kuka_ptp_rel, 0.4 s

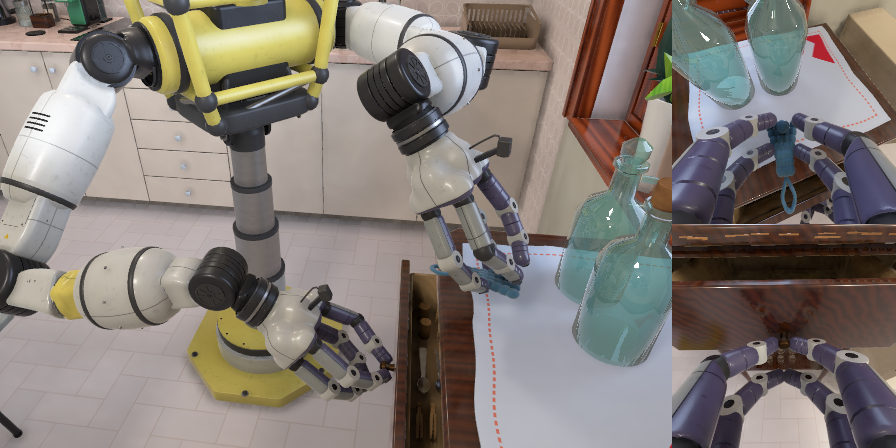R joints 26 43 -35 112 -128 50 -91, 784 -217 17, 60 55 -59, 67 -74 0, 14, tips 29 -19 234, 29 20 234, -29 9 231, -29 -10 231. L joints 90 -2 -80 69 -132 99 -3, 906 -58 266, 57 22 -79, 37 -93 1, 23, tips 29 24 235, 29 -25 234, -29 -28 236, -29 29 236. Torso joints 529. Camera 1236 -675 771, -65 53 -55, 64 77 0

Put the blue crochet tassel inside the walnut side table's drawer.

R: PTP_REL {A1 -7.11, A2 8.10, A3 3.87, A4 6.13, A5 3.19, A6 -3.83, A7 -0.13}
R: GRIP(0.0)
L: PTP_REL {A1 -0.65, A2 0.44, A3 0.46, A4 7.00, A5 -0.18, A6 0.66, A7 -0.47}
L: SET_middle({middle_x 0.0, middle_y 1.2, middle_z -0.6})
L: SET_ring({ring_x 0.0, ring_y -2.4, ring_z -1.5})
SET_torso({t1 0.9})
